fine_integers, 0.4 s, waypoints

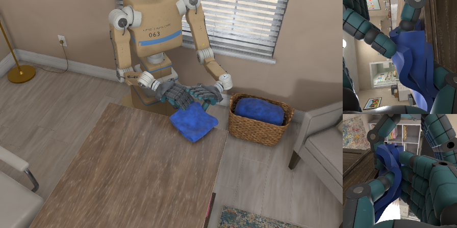R 635 -107 862, 83 51 -22, 18 13 98, 2, tips 0 -18 180, 43 9 184, 14 9 184, -14 9 184, -43 9 184. L 680 -71 852, 30 -95 -11, 0 11 -99, 146, tips 0 56 180, 43 -116 172, 14 -116 172, -14 -116 172, -43 -116 172. Camera 1728 -751 2145, -61 31 -73, 45 89 0
63521,-10732,86216,9971,18088,14368,156,0,-1840,18003,4273,894,18389,1424,899,18391,-1425,900,18392,-4273,889,18387,67987,-7085,85159,-2986,21608,-19300,14599,0,5581,18050,4273,-11598,17151,1424,-11598,17151,-1424,-11598,17151,-4273,-11598,17151

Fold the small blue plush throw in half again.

63509,-10750,86304,9923,17971,14482,0,0,-1289,17832,4273,647,18222,1424,651,18223,-1424,651,18224,-4273,633,18220,67980,-7077,85165,-2985,21611,-19290,14556,0,5602,18044,4273,-11600,17192,1424,-11600,17192,-1424,-11600,17192,-4273,-11600,17192
